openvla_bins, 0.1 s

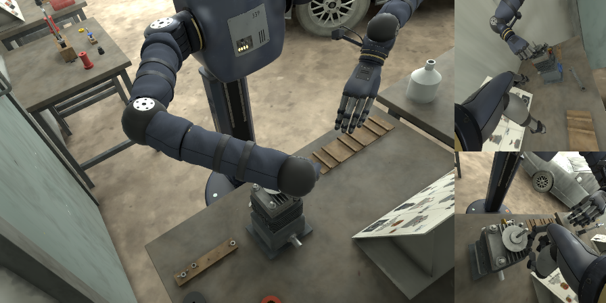R 163 95 816, 16 66 73, 23 -75 62, 0, tips 11 36 107, 25 57 109, 7 45 69, -10 42 62, -22 41 56. L 316 -97 894, 2 75 66, 52 -57 64, 96, tips 15 14 122, 21 -109 123, 4 -109 124, -13 -109 121, -28 -107 100. Base. Camera 894, -16 -66 -74

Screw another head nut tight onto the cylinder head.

128 128 128 128 128 128 0 129 128 128 128 128 128 128 128 128 128 128 128 128 128 128 128 128 128 128 128 128 255 128 128 128 128 128 128 128 128 128 128 128 128 128 128 128 128 128 128
